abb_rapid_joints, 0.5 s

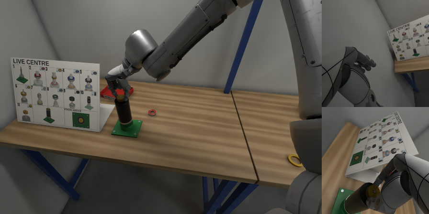R joints 125 48 -135 116 57 -12 76, 634 -47 187, 0 -1 -100, 73 69 -1, 13, tips 15 31 134, 16 73 135, 7 48 68, -11 47 60. L joints 15 108 31 104 106 -94 26, 460 523 501, 0 0 -100, -100 0 0, 104, tips 9 10 133, 25 -112 135, 7 -113 135, -11 -113 131. Torso joints 712. Base. Head -20 41. Camera 134 -28 558, 70 -26 -66, -34 -94 0
T_ROB_R: MoveAbsJ [125.1,47.5,-134.7,116.1,57.1,-12.5,76.3], vmax, fine, tool0;
T_ROB_R: g_MoveTo 13.4;
T_ROB_R: Set_thumb [15.3,30.9,134.0];
T_ROB_R: Set_index [15.8,72.5,135.2];
T_ROB_R: Set_middle [7.3,48.4,67.7];
T_ROB_R: Set_ring [-10.8,47.1,60.0];
T_ROB_L: MoveAbsJ [14.8,107.7,31.3,103.8,105.6,-93.9,26.1], vmax, fine, tool0;
T_ROB_L: g_MoveTo 103.7;
T_ROB_L: Set_thumb [8.8,9.9,133.1];
T_ROB_L: Set_index [24.9,-112.5,134.8];
T_ROB_L: Set_middle [6.5,-112.6,135.3];
T_ROB_L: Set_ring [-11.4,-113.2,131.3];
Set_torso [711.7];
Set_base [0.0,0.0,0.0];
Set_head [-20.1,41.5];

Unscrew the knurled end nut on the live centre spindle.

T_ROB_R: MoveAbsJ [128.8,42.7,-145.8,109.7,49.0,9.8,73.7], vmax, fine, tool0;
T_ROB_R: g_MoveTo 0.0;
T_ROB_R: Set_thumb [15.2,47.1,129.7];
T_ROB_R: Set_index [18.2,56.7,131.0];
T_ROB_R: Set_middle [7.2,48.4,67.7];
T_ROB_R: Set_ring [-10.8,47.2,60.0];
T_ROB_L: MoveAbsJ [14.8,107.8,31.3,103.9,105.6,-93.9,26.2], vmax, fine, tool0;
